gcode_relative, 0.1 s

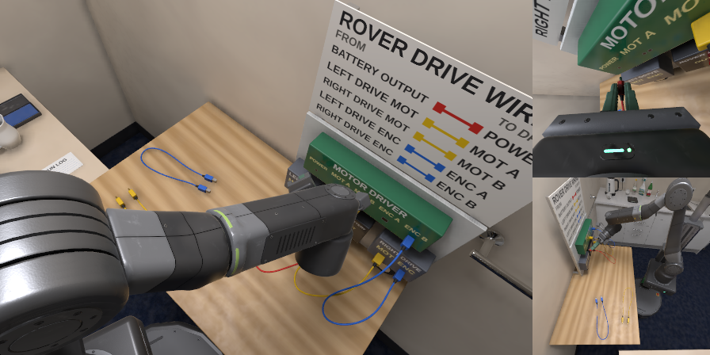R 197 -577 248, 73 -42 -54, -66 -24 -71, 12. Camera -67 -296 843, 45 -30 -84, -47 -88 6

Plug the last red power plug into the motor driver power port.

G91 G1 X-0.2 Y-2.2 Z0.8 A0.0 B0.0 C0.0 S0.2
